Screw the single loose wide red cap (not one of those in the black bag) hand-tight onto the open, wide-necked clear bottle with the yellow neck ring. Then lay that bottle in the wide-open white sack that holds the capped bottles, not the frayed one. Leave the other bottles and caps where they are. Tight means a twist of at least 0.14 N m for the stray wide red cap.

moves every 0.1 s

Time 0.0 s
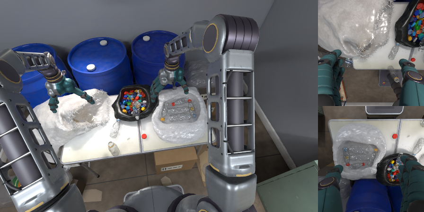C554 R515718433501600501402501482202t500381732i537616735m500616735r463616735e543562346 L356724412502600496599499517202t500620732i537383734m500383734r463383734e389576323

R501499499 L501498499t500499500i500501500m500501500r500501500
R500501492499502502500t500506500i500494500m500494500r500494500 L507499498t500494500i500506500m500506500r500506500
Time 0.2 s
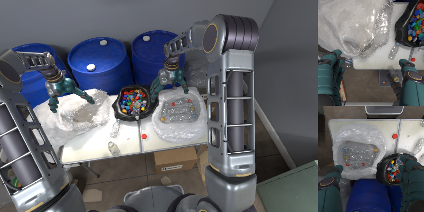C554 R515718433501600501402501482202t500381732i537616735m500616735r463616735e543562346 L356724412502600496599499517202t500619732i537384735m500384735r463384735e389576323

R499505481497505504500t500511500i500489500m500489500r500489500 L517502497t500488500i500512500m500512500r500512500
R498510467494509507500t500511500i500489500m500489500r500489500 L529504495t500489500i500512500m500512500r500512500
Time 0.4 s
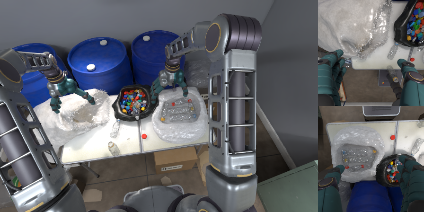C554 R515720428498600498401498486190t500389733i537608735m500608735r463608735e545561346 L360725411502600496599498517190t500611732i537393735m500393735r463393735e390576323

R497515457492512510500t500509499i500489499m500489499r500489499 L537506493t500490500i500511500m500511500r500511500
R496517452490514512500t500507499i500489499m500489499r500489499 L541507492t500493500i500511500m500511500r500511500
